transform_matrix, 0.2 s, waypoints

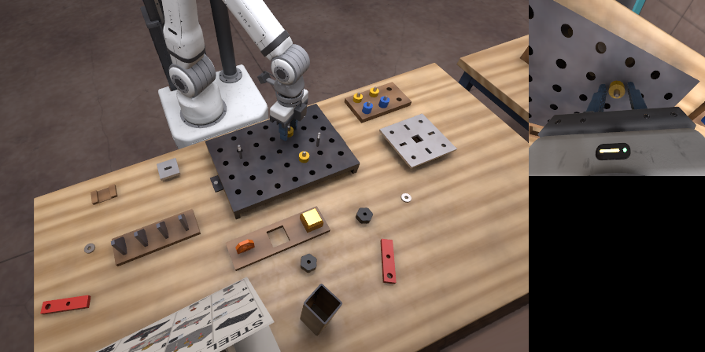R 360 190 837, 0 0 -100, -51 86 0, 39. Base. Camera 909 -76 1522, -53 17 -83, 38 92 -5
matrix: -0.862 -0.507 0.001 0.360 -0.507 0.862 -0.001 0.190 0.000 -0.001 -1.000 0.837; gripper: 0.039
base: 0.000 0.000 0.000

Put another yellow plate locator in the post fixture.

matrix: -0.860 -0.510 0.000 0.360 -0.510 0.860 -0.001 0.190 0.000 -0.001 -1.000 0.857; gripper: 0.046
